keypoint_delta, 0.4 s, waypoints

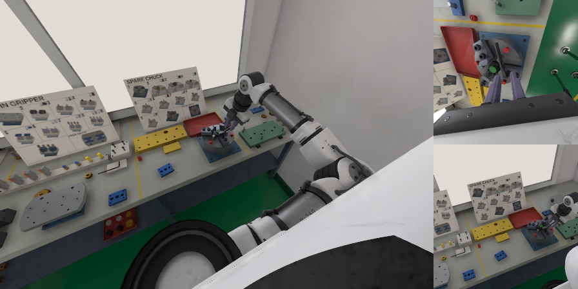R 61 437 500, -23 96 17, 65 28 -71, 21. Base. Head -26 49. Camera 1468, 0 75 66, 100 0 0

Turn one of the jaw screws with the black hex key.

R452503521543520450546497448 B500500500
